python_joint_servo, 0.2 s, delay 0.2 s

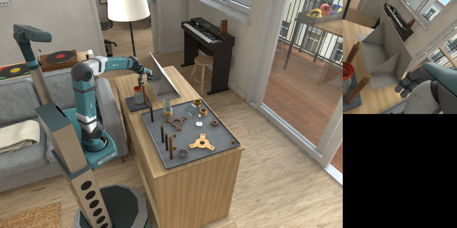R joints -14 0 110 31 2, 546 139 266, 2 2 -100, 97 22 3, 42, tips 15 18 124, 21 76 125, 4 75 125. Torso joints 537. Base. Camera -251 -1056 1094, 51 60 -62, 74 -67 -4
arm.servo_j([-0.246, 0.009, 1.919, 0.539, 0.029])
arm.gripper.move(0.042)
arm.move_thumb(0.015, 0.018, 0.124)
arm.move_index(0.021, 0.076, 0.125)
arm.move_middle(0.004, 0.075, 0.125)
torso.move(0.537)
base.move(0.000, 0.000, 0.000)

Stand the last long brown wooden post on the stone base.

arm.servo_j([-0.079, -0.135, 2.067, 0.548, 0.021])
